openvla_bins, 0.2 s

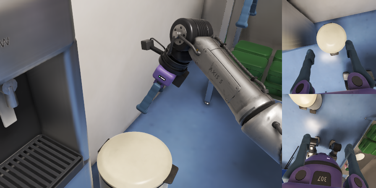R 298 -217 742, -3 81 59, 51 -50 70, 100. L 28 7 701, -38 63 68, 44 -52 73, 91. Camera 1050, 3 -80 -59

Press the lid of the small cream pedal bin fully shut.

128 128 128 128 128 128 255 137 122 118 123 134 120 254
